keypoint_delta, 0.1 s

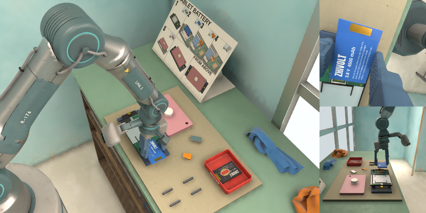R -56 1002 666, -12 99 -8, -86 -14 -50, 56. Base. Camera 1885, 0 75 66, 100 1 0

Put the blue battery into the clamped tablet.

R479501547492498497508501506 B500500500
